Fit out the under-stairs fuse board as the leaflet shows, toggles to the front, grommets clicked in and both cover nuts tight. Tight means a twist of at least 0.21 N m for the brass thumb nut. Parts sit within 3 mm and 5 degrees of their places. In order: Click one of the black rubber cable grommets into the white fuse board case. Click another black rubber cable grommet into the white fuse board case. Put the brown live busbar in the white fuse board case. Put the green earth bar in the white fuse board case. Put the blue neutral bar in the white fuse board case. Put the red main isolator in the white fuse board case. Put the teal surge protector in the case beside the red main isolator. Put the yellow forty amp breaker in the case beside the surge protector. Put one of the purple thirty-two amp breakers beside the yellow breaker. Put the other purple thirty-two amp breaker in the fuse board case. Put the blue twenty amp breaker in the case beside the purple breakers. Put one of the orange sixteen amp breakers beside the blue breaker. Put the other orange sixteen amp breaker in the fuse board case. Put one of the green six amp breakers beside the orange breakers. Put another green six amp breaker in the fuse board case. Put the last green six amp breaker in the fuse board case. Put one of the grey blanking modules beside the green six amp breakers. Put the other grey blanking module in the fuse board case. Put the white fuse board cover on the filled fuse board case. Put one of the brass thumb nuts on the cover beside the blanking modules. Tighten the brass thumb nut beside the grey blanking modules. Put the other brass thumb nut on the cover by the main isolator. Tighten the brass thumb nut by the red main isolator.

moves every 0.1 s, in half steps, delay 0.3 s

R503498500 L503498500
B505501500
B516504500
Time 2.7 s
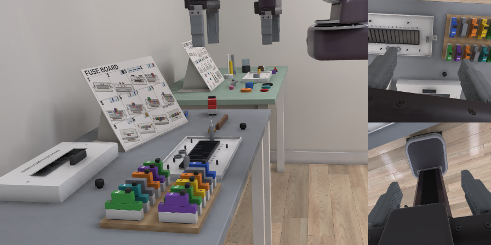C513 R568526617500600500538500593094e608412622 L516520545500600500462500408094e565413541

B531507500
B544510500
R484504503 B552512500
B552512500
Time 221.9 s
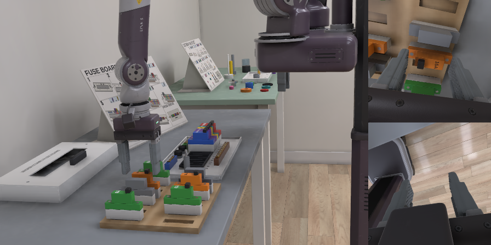C513 R591576692500600500539500592058e592449684 L473590509501600501403501525062e489466514

hold
hold
hold
hold
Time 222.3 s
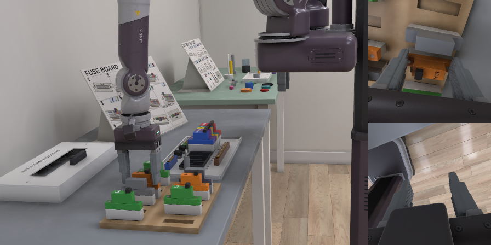C513 R591576692500600500539500592058e592449684 L473593508500600500403500525062e488468513

L501498502
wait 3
L503500500500500500460
L503500500500500500460
L502498499500500500460
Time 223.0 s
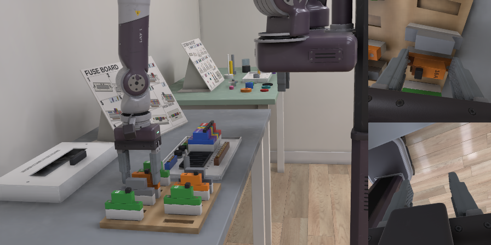C513 R591576692500600500539500592058e592449684 L473593509500600500403500525062e488468514

L502498499500500500490
L502498499501500502490
L503498500501500502490
hold
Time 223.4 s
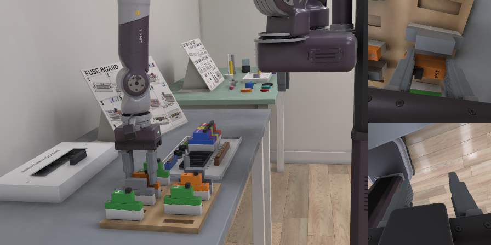C513 R591576692500600500539500592058e592449684 L473593509501600500403500525044e488468514

hold
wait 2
L502494499
L502490499
L502480499
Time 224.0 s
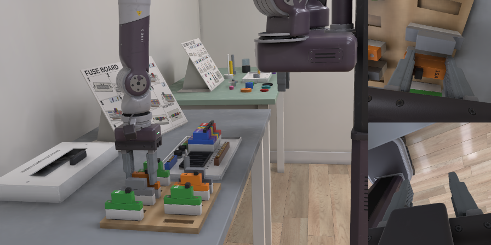C513 R591576692500600500539500592058e592449684 L473593509500600501403500525044e488468513

L498474501
L489470502
L479470503
L465480509
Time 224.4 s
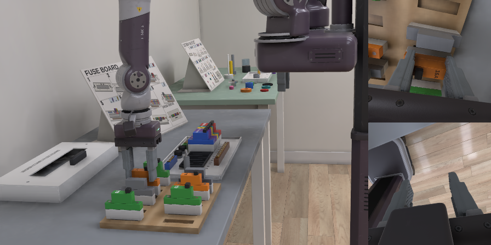C513 R591576692500600500539500592058e592449684 L473590509500600501403500525044e489465514

L455490516
L448496516
L447498515
L447498512498500501500
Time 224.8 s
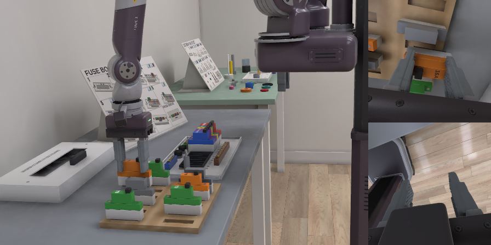C513 R591576692500600500539500592058e592449684 L468586510500600501403500525044e489462516

L452498515
L464496526
L483496539
L498496547
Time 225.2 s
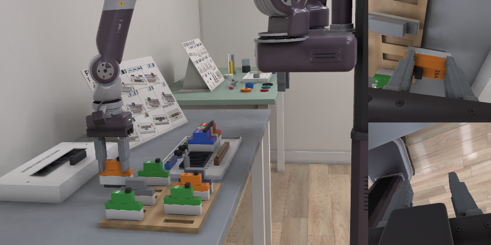C513 R591576692500600500539500592058e592449684 L456586513500600500403500525044e487466520

L511496552
L515494553
L516496555
L515496553
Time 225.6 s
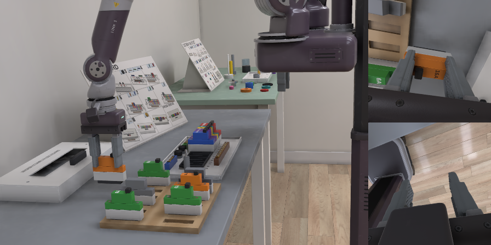C513 R591576692500600500539500592058e592449684 L453586522500600500403500525044e485467526

L516498552
L522498550
L524496548
L528496547
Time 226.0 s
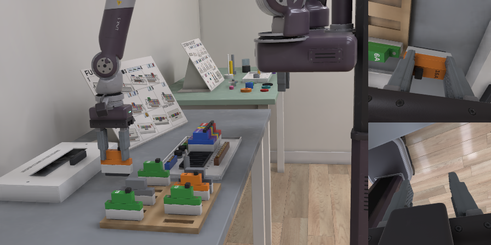C513 R591576692500600500539500592058e592449684 L456585535500600500403500525044e485464536

L533498543
L540498539
L543498537
L543498534
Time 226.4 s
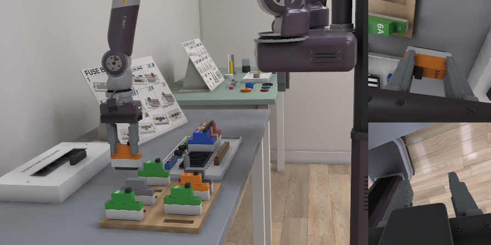C513 R591576692500600500539500592058e592449684 L461585544500600500403500525044e486463542

L545496530
L547496526
L551498525
L551500525
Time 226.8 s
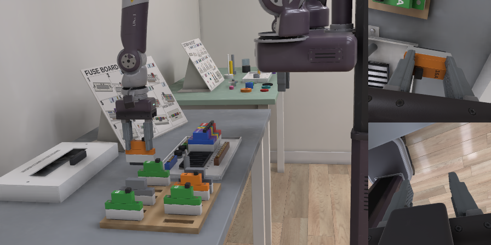C513 R591576692500600500539500592058e592449684 L471585552500600500403500525044e488460550

L550498523
L550498523
L549498526
L551500527
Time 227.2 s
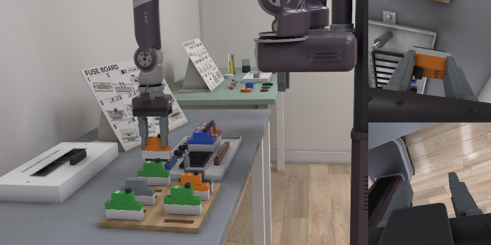C513 R591576692500600500539500592058e592449684 L481585558500600500403500525044e490458556

L549498526
L548498524
L547498526
L545500527
